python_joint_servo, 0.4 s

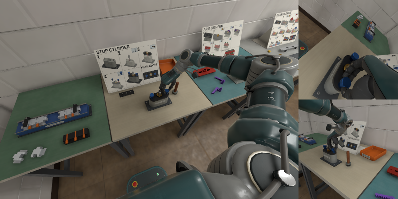R joints 83 62 -105 78 131 -64 -92, 512 -292 119, 0 0 -100, -3 100 0, 18, tips 14 31 124, 24 64 125, 6 64 126, -10 40 59, -21 40 53. Torso joints 810. Base. Head -20 55. Camera 121 -31 671, 54 -19 -82, -34 -94 0
arm.servo_j([1.444, 1.076, -1.827, 1.356, 2.286, -1.124, -1.600])
arm.gripper.move(0.018)
arm.move_thumb(0.014, 0.031, 0.124)
arm.move_index(0.024, 0.064, 0.125)
arm.move_middle(0.006, 0.064, 0.126)
arm.move_ring(-0.010, 0.040, 0.059)
arm.move_little(-0.021, 0.040, 0.053)
torso.move(0.810)
base.move(0.000, 0.000, 0.000)
head.move(-0.350, 0.958)

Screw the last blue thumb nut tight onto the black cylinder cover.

arm.servo_j([1.604, 1.245, -2.053, 1.682, 1.981, -0.572, -0.721])
arm.gripper.move(0.003)
arm.move_thumb(0.018, 0.047, 0.119)
arm.move_index(0.023, 0.057, 0.123)
arm.move_middle(0.006, 0.055, 0.122)
arm.move_ring(-0.010, 0.041, 0.058)
arm.move_little(-0.021, 0.041, 0.051)
